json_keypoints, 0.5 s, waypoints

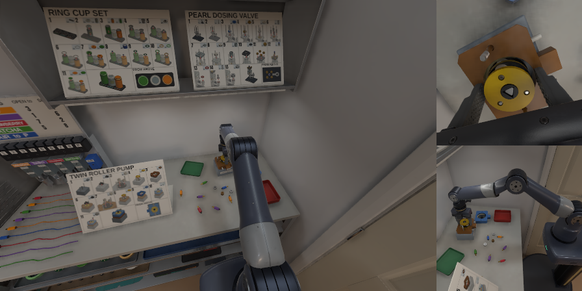R 710 -56 102, -1 -1 -100, -100 7 1, 70. Base. Camera 27 136 774, 77 -16 -62, -20 -98 0
{"arm": {"points": [710.7, -54.8, 221.9, 754.9, -58.7, 101.6, 664.8, -52.5, 102.2]}, "base": [0.0, 0.0, 0.000]}

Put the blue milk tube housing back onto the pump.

{"arm": {"points": [683.6, -87.6, 290.6, 726.9, -77.6, 170.3, 639.0, -98.7, 170.9]}, "base": [0.0, -0.1, 0.000]}
